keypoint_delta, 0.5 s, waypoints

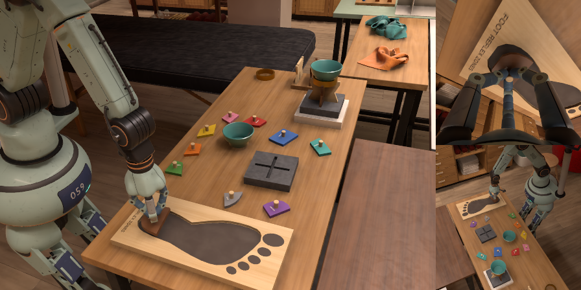R -206 669 663, 1 100 -1, 97 -1 -23, 6, tips 0 -9 145, 10 6 145, -11 6 146. Base. Camera 1570, -4 58 81, 100 7 0

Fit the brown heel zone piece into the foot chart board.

R496505503507499498496499501t500514492i481490487m519490487
